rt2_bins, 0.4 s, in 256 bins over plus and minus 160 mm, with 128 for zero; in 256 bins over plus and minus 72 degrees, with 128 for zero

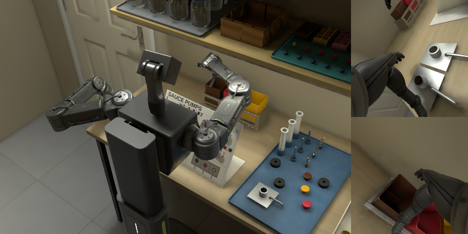R 622 104 169, -1 2 -100, 100 5 -1, 81, tips 13 -31 89, 18 110 90, 4 111 91, -10 111 88, -26 105 69. L 254 472 78, 1 0 -100, -87 49 -1, 81, tips 12 31 88, 18 -111 90, 3 -110 91, -11 -111 88, -26 -105 69. Base. Camera -767 -805 1391, 56 50 -66, 62 -78 -6

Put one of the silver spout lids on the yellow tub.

0 122 77 143 127 127 147 0 128 128 128 128 128 128 128 128 128 128 128 128 128 128 128 128 128 128 128 128 128 0 128 128 128 128 128 128 128 128 128 128 128 128 128 128 128 128 128 128
